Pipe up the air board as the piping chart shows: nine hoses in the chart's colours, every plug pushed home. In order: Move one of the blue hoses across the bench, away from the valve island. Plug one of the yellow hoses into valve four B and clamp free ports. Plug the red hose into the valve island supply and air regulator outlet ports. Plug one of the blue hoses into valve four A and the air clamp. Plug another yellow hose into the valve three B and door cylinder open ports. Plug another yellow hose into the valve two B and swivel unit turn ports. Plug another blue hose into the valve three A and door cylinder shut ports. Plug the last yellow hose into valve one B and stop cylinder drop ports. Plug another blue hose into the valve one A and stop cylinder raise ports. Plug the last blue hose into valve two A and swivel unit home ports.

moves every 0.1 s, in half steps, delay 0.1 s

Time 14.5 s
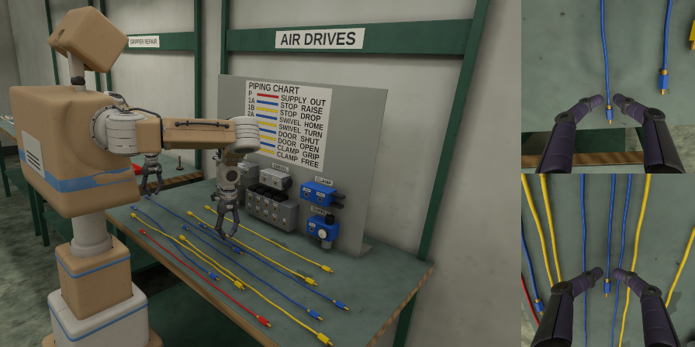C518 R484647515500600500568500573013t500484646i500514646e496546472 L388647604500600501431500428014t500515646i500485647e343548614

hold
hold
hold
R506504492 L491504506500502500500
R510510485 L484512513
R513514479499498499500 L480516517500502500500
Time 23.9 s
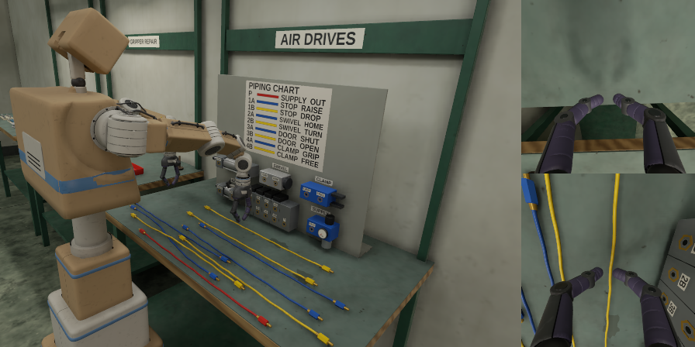C518 R494648553500600500567500574014t500484646i500514646e465558508 L399647641500600500432500426014t500516646i500485646e363554605

B501475500
B501464500
B501454500
B501446500
B502437500
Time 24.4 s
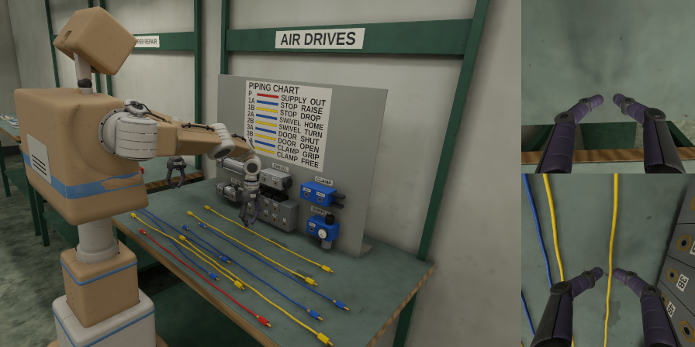C518 R505648544500600500567500574014t500484646i500514646e476558498 L410647632500600500432500427014t500516646i500485646e374554595

B502433500
B502430500
B502428500
B502429500
B501434499
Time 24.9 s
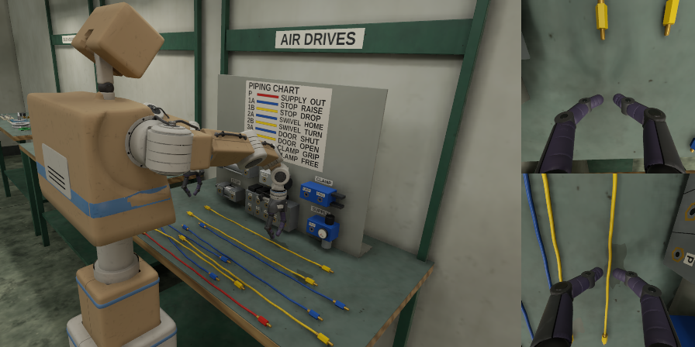C518 R528648523500600500567500574014t500484646i500514646e502558476 L432647611500600500432500426014t500516646i500485646e400554572

B501438499
B501443500
B501453500
B501461500
B501472500
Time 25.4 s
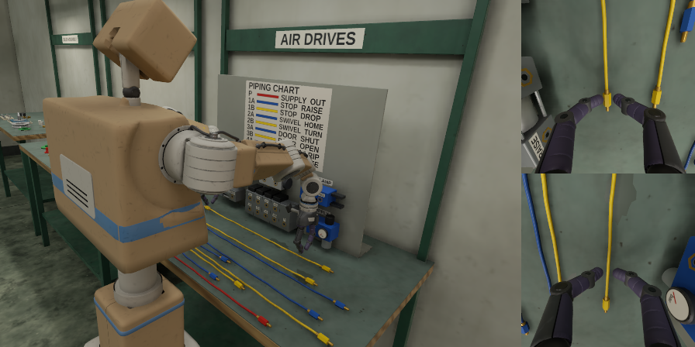C518 R554648500500600500567500574014t500484646i500514646e525558455 L458647588499600500432500426014t500516646i500485646e422554552

B501483500
hold
hold
hold
hold
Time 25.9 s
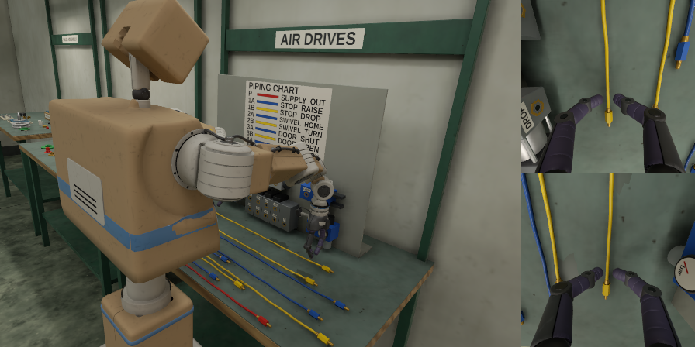C518 R559648495500600500567500574014t500484646i500514646e531558450 L464647583500600500432500427014t500516646i500485646e428554547

hold
R504502484 L490502501
R512508478 L481510510
R514514472 L476514515
R514516472501502501500 L476516515501502499500
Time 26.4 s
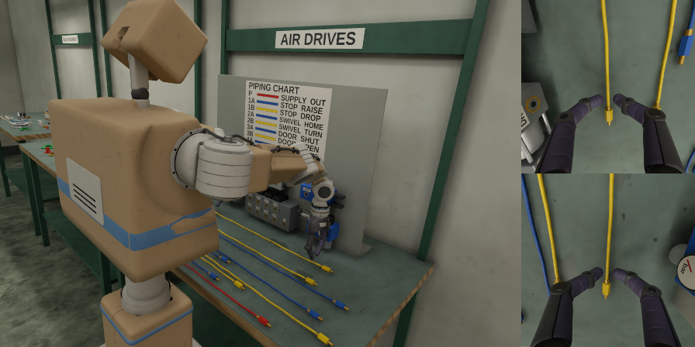C518 R560648494500600500567500574014t500484646i500514646e531558449 L463648584499600500432500427014t500516646i500485646e429556546

R509516477 L479516510
R506514483 L484516504
R500510489 L492512497
R497508491t500504500i500495500 L497506494t500495500i500505500
R496504493 L496504493
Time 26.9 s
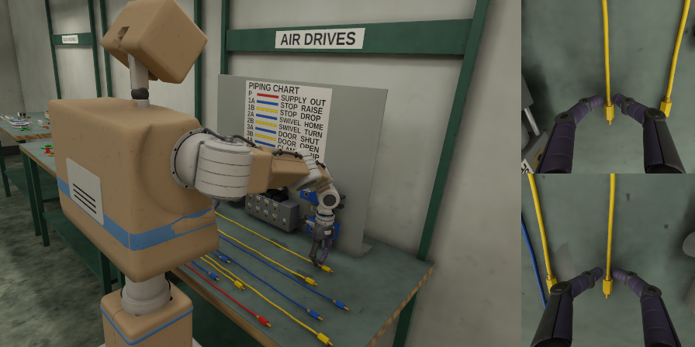C518 R564654490499600500568500573014t500484646i500514646e533562447 L459654588500600500432500427014t500516646i500485646e429561545

R497502491t500504500i500495500 L496502493t500495500
Rt500504500i500495500 Lt500495500i500505500
Rt500504500i500495500 Lt500495500i500505500
Rt500504500i500495500 Lt500495500i500505500
Rt500505500i500494500 Lt500494499i500506499
